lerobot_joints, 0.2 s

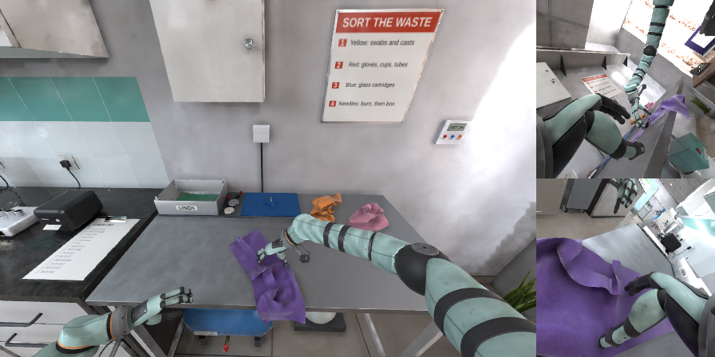R joints 71 28 -79 63 125 -53 -40, 517 -2 13, 0 1 -100, 6 100 1, 78, tips 13 -6 104, 18 85 105, 3 84 105. L joints -10 57 -15 107 -42 47 60, 349 239 60, 38 -66 -65, -33 57 -76, 43, tips 12 -11 104, 18 -67 105, 3 -68 105. Torso joints 334. Base. Head 1 27. Camera 107 4 600, 87 2 -50, 2 -100 0
{"right_j1.pos": 70.7, "right_j2.pos": 27.7, "right_j3.pos": -79.3, "right_j4.pos": 62.6, "right_j5.pos": 124.7, "right_j6.pos": -52.7, "right_j7.pos": -40.4, "right_grip.pos": 97, "right_thumb_x.pos": 12.7, "right_thumb_y.pos": -6.0, "right_thumb_z.pos": 104.2, "right_index_x.pos": 17.9, "right_index_y.pos": 84.6, "right_index_z.pos": 105.0, "right_middle_x.pos": 3.5, "right_middle_y.pos": 84.5, "right_middle_z.pos": 105.2, "left_j1.pos": -10.1, "left_j2.pos": 56.8, "left_j3.pos": -15.2, "left_j4.pos": 107.2, "left_j5.pos": -42.1, "left_j6.pos": 47.3, "left_j7.pos": 60.4, "left_grip.pos": 54, "left_thumb_x.pos": 12.3, "left_thumb_y.pos": -11.4, "left_thumb_z.pos": 104.4, "left_index_x.pos": 18.0, "left_index_y.pos": -67.0, "left_index_z.pos": 105.3, "left_middle_x.pos": 3.4, "left_middle_y.pos": -67.5, "left_middle_z.pos": 105.0, "t1.pos": 333.6, "forward.pos": 0.0, "left.pos": 0.0, "turn_left.pos": 0.0, "pan.pos": 1.4, "tilt.pos": 27.1}

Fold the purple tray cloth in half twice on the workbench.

{"right_j1.pos": 70.1, "right_j2.pos": 26.3, "right_j3.pos": -77.6, "right_j4.pos": 60.2, "right_j5.pos": 127.7, "right_j6.pos": -58.2, "right_j7.pos": -45.3, "right_grip.pos": 96, "right_thumb_x.pos": 12.5, "right_thumb_y.pos": -5.1, "right_thumb_z.pos": 104.6, "right_index_x.pos": 17.9, "right_index_y.pos": 83.9, "right_index_z.pos": 104.5, "right_middle_x.pos": 4.3, "right_middle_y.pos": 83.5, "right_middle_z.pos": 105.4, "left_j1.pos": -10.1, "left_j2.pos": 56.8, "left_j3.pos": -15.2, "left_j4.pos": 107.2, "left_j5.pos": -42.1, "left_j6.pos": 47.3, "left_j7.pos": 60.4, "left_grip.pos": 54, "left_thumb_x.pos": 12.4, "left_thumb_y.pos": -11.1, "left_thumb_z.pos": 104.4, "left_index_x.pos": 18.0, "left_index_y.pos": -66.5, "left_index_z.pos": 105.3, "left_middle_x.pos": 3.4, "left_middle_y.pos": -67.4, "left_middle_z.pos": 105.0, "t1.pos": 333.5, "forward.pos": -0.1, "left.pos": 0.0, "turn_left.pos": 0.0, "pan.pos": 1.5, "tilt.pos": 27.2}
